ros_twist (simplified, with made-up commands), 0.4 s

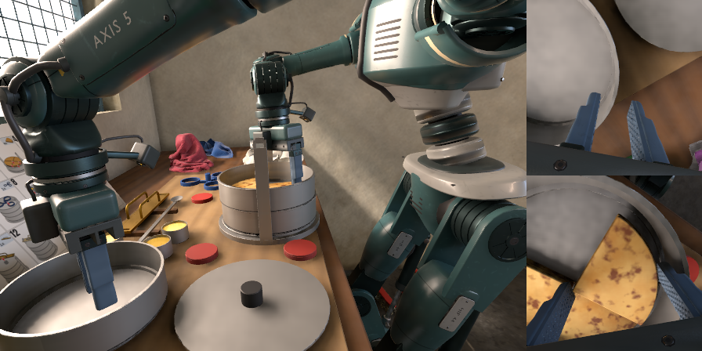R 339 69 111, -5 5 -100, -69 72 7, 87. L 541 396 104, 0 0 -100, -70 71 0, 30. Base. Camera 333 678 306, 6 -96 -28, -100 -5 -6

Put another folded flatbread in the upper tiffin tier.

right_twist: {linear: {x: 0.001, y: -0.001, z: -0.004}, angular: {x: 0.00, y: 0.00, z: 0.00}}
right_gripper: {position: 0.102}
left_twist: {linear: {x: 0.000, y: 0.000, z: 0.000}, angular: {x: 0.00, y: 0.00, z: 0.00}}
left_gripper: {position: 0.030}
cmd_vel: {linear: {x: 0.000, y: 0.000}, angular: {z: 0.000}}
